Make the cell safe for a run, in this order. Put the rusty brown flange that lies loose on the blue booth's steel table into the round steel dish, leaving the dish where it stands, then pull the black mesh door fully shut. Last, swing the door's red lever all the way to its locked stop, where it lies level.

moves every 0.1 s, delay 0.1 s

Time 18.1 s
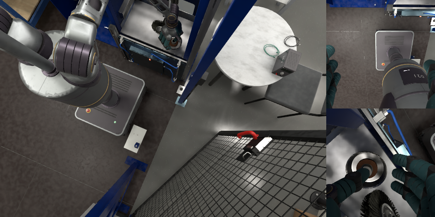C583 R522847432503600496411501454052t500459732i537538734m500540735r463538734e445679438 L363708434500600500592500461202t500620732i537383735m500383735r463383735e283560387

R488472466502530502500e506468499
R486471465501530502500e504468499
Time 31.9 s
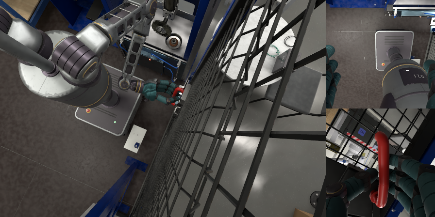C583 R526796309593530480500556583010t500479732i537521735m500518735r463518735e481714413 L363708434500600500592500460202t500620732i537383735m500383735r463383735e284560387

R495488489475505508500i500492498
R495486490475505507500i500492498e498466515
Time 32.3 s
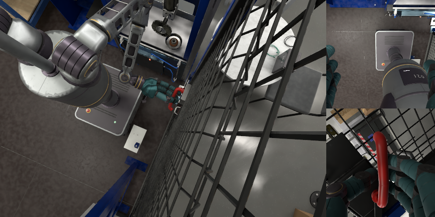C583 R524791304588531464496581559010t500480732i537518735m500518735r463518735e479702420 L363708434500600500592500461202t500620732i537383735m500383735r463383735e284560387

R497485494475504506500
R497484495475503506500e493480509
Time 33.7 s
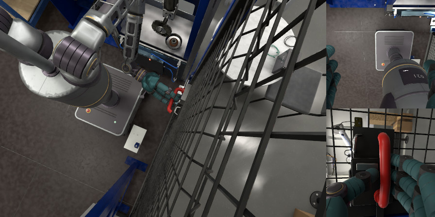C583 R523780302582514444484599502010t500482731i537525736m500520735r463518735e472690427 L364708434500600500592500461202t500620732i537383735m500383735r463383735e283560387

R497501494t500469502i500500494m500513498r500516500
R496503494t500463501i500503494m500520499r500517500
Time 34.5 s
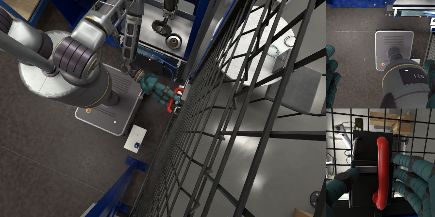C583 R520780301581514444484599501082t500433732i537544733m500544734r463544735e471692427 L364708434500600500592500461202t500620732i537383735m500383735r463383735e283560387

R470497520503500499500t500517500
R466497522502500499500e482488510
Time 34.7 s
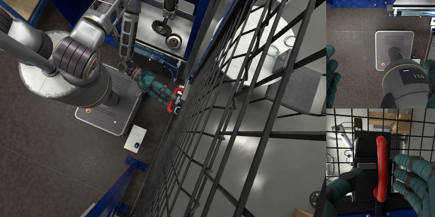C583 R515779305582515444484599503069t500447732i537544734m500544734r463544735e468691429 L363708434500600500592500461202t500620732i537383735m500383735r463383735e284560387

R464499523e482490509
R463500523t500502500
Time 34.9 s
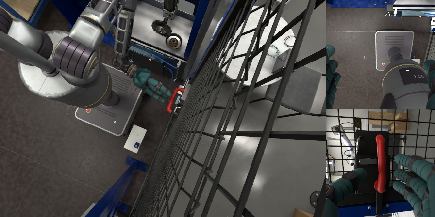C583 R508778310582516444484599505064t500452732i537544735m500544734r463544735e464688431 L363708434500600500592500460202t500620732i537383735m500383735r463383735e284560387

R468501520500501499500
R476502515
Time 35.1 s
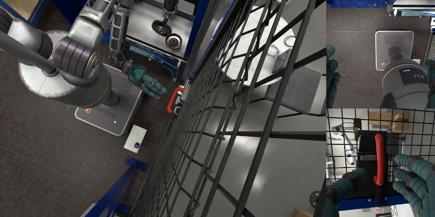C583 R500778315582516445484599505063t500452732i537544735m500544734r463544735e460685433 L363708434500600500592500461202t500620732i537383735m500383735r463383735e284560387

R487502508
R495502502500500499500
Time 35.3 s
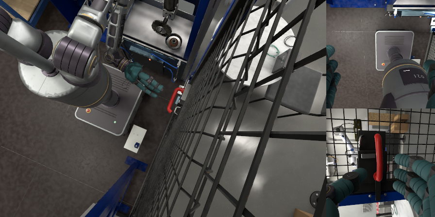C583 R496778318581516444484599505063t500453732i537544735m500544734r463544735e457684434 L363708434500600500592500460202t500620732i537383735m500383735r463383735e284560387

hold
hold
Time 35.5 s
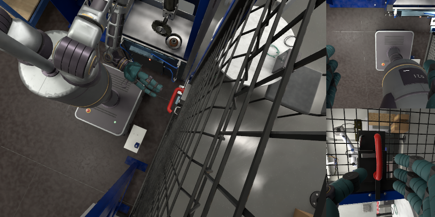C583 R495778318581515444485599505063t500453732i537544735m500544734r463544735e456684435 L363708434500600500592500461202t500620732i537383735m500383735r463383735e284560387

hold
hold
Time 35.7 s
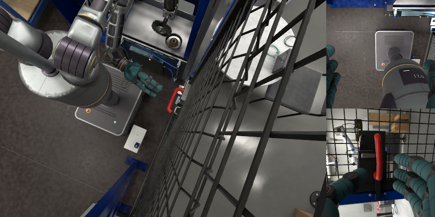C583 R496778318582515444485599505063t500453732i537544735m500544734r463544735e456684435 L363708434500600500592500461202t500620732i537383735m500383735r463383735e283560387

hold
hold
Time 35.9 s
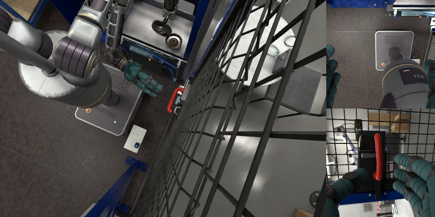C583 R496778318582515444485599505063t500453732i537544735m500544734r463544735e456684435 L363708434500600500592500461202t500620732i537383735m500383735r463383735e283560387

hold
hold
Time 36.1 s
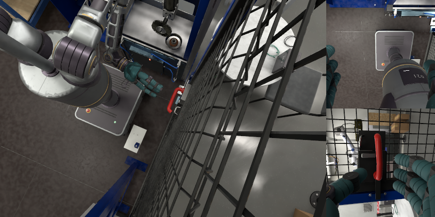C583 R496778318582515444485599505063t500453732i537544735m500544734r463544735e456684435 L363708434500600500592500461202t500620732i537383735m500383735r463383735e283560387

hold
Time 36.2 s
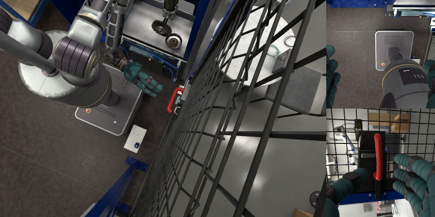C583 R496778318582515444485599505063t500453732i537544735m500544734r463544735e456684435 L363708434500600500592500461202t500620732i537383735m500383735r463383735e283560387

hold
hold
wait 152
done
